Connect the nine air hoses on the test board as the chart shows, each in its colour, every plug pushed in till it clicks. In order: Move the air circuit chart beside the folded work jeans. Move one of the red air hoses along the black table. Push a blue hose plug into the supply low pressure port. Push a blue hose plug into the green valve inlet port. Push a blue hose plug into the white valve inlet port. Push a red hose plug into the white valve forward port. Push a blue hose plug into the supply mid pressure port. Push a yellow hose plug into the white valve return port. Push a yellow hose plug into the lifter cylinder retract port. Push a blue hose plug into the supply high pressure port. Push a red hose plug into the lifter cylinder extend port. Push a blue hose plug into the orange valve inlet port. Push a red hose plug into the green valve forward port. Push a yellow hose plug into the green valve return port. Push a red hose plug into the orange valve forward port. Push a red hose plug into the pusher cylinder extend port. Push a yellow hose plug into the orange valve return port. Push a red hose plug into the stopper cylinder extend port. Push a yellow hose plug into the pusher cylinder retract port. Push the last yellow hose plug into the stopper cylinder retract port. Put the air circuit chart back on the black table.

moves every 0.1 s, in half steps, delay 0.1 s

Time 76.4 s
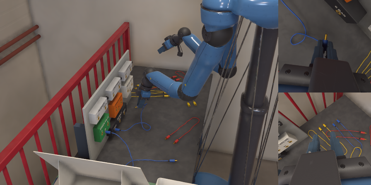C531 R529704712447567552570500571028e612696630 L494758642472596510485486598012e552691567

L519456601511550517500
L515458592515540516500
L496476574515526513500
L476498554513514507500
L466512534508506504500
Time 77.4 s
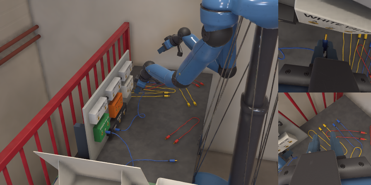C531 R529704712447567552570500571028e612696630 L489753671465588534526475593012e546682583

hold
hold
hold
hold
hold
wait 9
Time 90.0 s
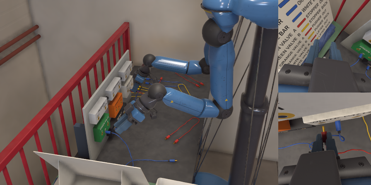C531 R485746663459591511527500596012e588697643 L471704517427567485480500598028e585697541

R493500500
R491498502
R491500502
R490502503
R488502504
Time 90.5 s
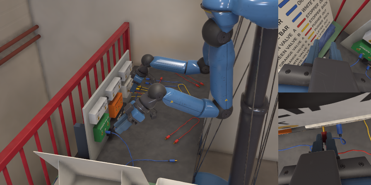C531 R483747663459591511527500596012e586696643 L470704517427567485480500598028e585697541

R484500505
R479500506
R479500506
R476500505
R476500505
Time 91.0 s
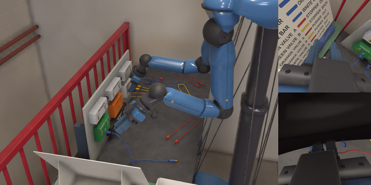C531 R481747664461591511527500596012e582696644 L471703516427567485480500598028e585697541

R481500505
R487500503
R493500500
R499500498
R502500496
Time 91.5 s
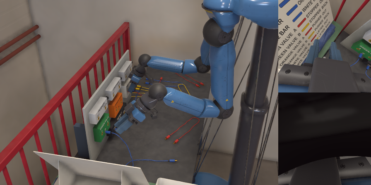C531 R480747664461591511528500596012e582696644 L471703517427567485480500598028e585697541

R504500495
hold
hold
R502500496500500500516
hold
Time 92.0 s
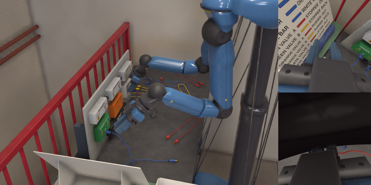C531 R480747664459590512528500596012e583696644 L470704517427567485480500598028e584697541

hold
R505500496497498500500
hold
R502500499
R502494499 L502504503498502497500
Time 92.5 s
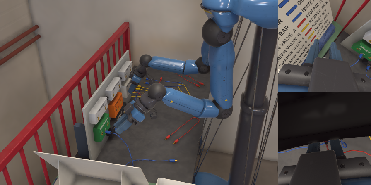C531 R481747663459591511527501596028e583696644 L470704516427567485480500598028e585697541

R508484497 L503512508494508495500
R523470497 L507524515487518490500
R542458498501502502500 L510538523481528482500
R553448523502508506500 L515550529475540477500
R554444564504516512500 L521558534472550473500
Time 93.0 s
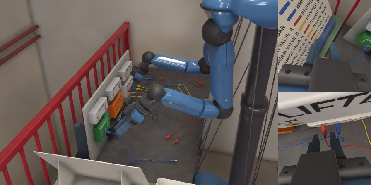C531 R485741663459590512528500596028e588697643 L472709520432572488494511599028e585697540

R556442593505522516500 L529564538471556472500
R560442605506524518500 L534564537471558472500
R565440604509526518500 L536564538471560472500
R571436597511526517500 L540562540474564472500
R578434586513526517500 L542560538477566473500
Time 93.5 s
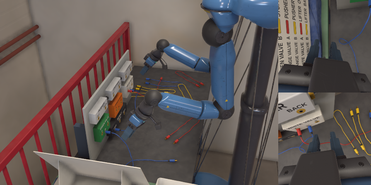C531 R501725686449583524546502589028e602698641 L479726530449586498549531582028e586696539

R580436578513528517500 L542558536479566476500
R579440568514526515500 L543554533482566476500
R576442560514524512500 L546550530483566475500
R562454545512520509500 L547548529485568477500
R544468532508514507500 L551546527489570479500
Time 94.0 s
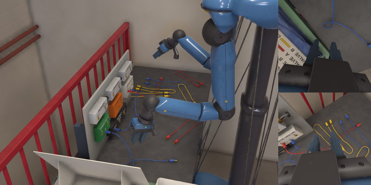C531 R523708706446571545565501576028e611697633 L491742540473596505592525529028e586696538

R526482518505508504500 L552544526493570478500
L552542526495570476500
R501500502 L554540524496570478500
L557536522499570478500
L559532518503570478500
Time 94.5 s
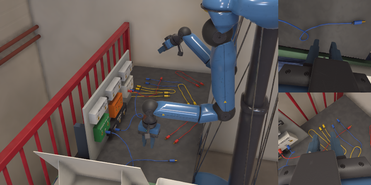C531 R529703711447567552570500572028e613696630 L506754547498600507593504463028e586696536

L558530513506570478500
L559530511507570477500
L560528509510570477500
L559526508513568477500
L555526506515562476500
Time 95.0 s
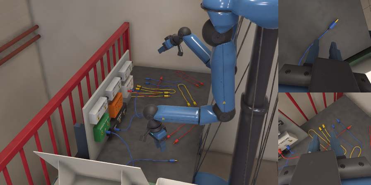C531 R529703711447567552570500572028e613696630 L522763551524597505548493413028e586696535

L546526505514554479500
L536526505512544483500
L525526503510528490500
L511526501505512496500
L504518499
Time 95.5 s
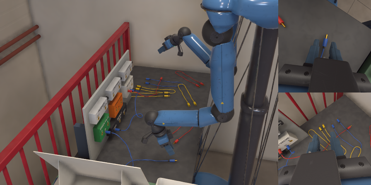C531 R529703711447567552570500572028e613696630 L533770553542591501503500400028e584697534

hold
L500502500500500500500
hold
hold
L498510494500502500500
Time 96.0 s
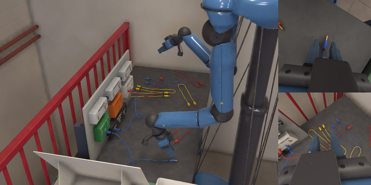C531 R529703711447567552570500572028e613696630 L534773553542591501502500400028e584697534

L494522489500504500500
L493530490
L494532495500502500500
L498530497
L502524499
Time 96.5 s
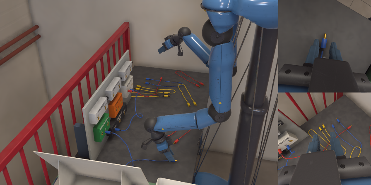C531 R529703711447567552570500572028e613696630 L533779551542591500500500400028e581697535

L500516500
L500510500500500500472
hold
hold
hold
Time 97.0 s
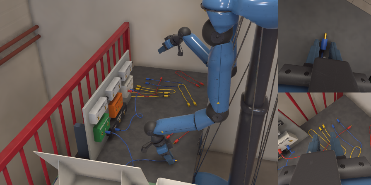C531 R529703711447567552570500572028e613696630 L533783551543590500499500400020e579697536

hold
hold
L500498500
L499486498
L499468498
L500448503501500502500
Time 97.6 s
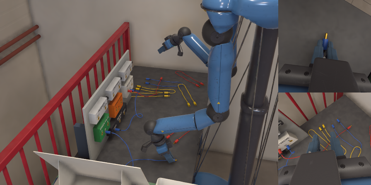C531 R529703711447567552570500572028e613696630 L533781550542591500499500400012e580697536

L496432511502496503500
L473426533509486511500
L450430556515472519500
L443458557505456519500
L444486545492444516500
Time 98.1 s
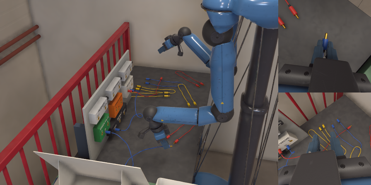C531 R529703711447567552570500572028e613696630 L525764559531594511514507401012e584697534

L448502537487438513500
L452506536486436511500
L454508538486436511500
L456508538487436510500
L456504538490436510500
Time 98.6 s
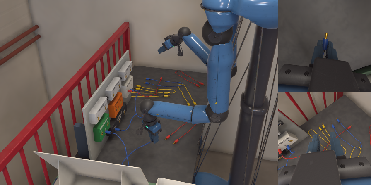C531 R529703711447567552570500572028e613696630 L511765569513598511567499426012e578697535

L458504537492434509500
L458502540494434509500
L460502540497436510500
L464504545501436512500
L466506548501436512500
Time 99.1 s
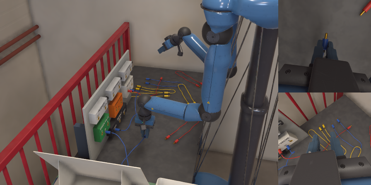C531 R529703711447567552570500572028e613696630 L500766580498600509598504478012e571698537

L469504551506436511500
L472500552509436511500
L473496553510436510500
L477492555514438509500
L479490559517438509500
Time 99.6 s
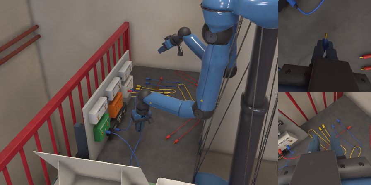C531 R529703711447567552570500572028e613696630 L491766595482598509591513539012e565698541

L482490562519438508500
L480488563522440509500
L479486561523442507500
L479480564526444508500
L478480560525446506500
